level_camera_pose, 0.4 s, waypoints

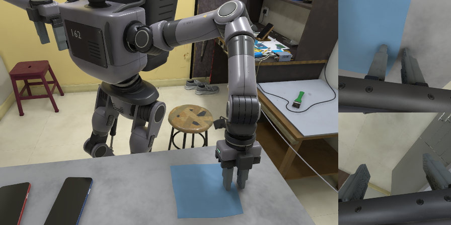R -387 257 758, 0 100 0, 81 0 -59, 94. L 174 487 372, 4 98 -18, 99 -1 16, 28. Camera 1403, 1 58 81, 100 -1 0
R403564440500600500581500441094 L544622343504598482599499516028

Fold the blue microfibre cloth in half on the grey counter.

R403564439 L544622343504598483599499516023
